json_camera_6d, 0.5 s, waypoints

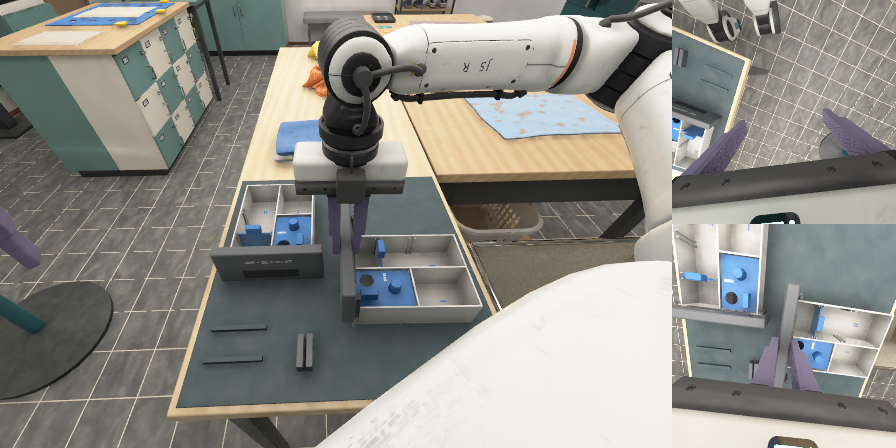R 16 31 456, 0 70 72, 100 -1 1, 19. L -379 58 278, 0 69 72, -84 39 -38, 128. Base. Head -33 46. Camera 469, 0 -69 -72
{"right": {"position": [0.016, 0.031, 0.456], "rotation": [-0.016, -0.717, 0.697, 1.000, -0.010, 0.013], "gripper": 0.019}, "left": {"position": [-0.379, 0.058, 0.278], "rotation": [0.547, 0.602, -0.581, -0.837, 0.394, -0.380], "gripper": 0.128}, "base": [0.000, 0.000, 0.000], "head": [-0.578, 0.803]}

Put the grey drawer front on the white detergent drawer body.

{"right": {"position": [0.015, 0.035, 0.460], "rotation": [-0.017, -0.718, 0.696, 1.000, -0.011, 0.014], "gripper": 0.000}, "left": {"position": [-0.379, 0.058, 0.278], "rotation": [0.547, 0.602, -0.581, -0.837, 0.394, -0.380], "gripper": 0.128}, "base": [0.000, 0.000, 0.000], "head": [-0.577, 0.803]}
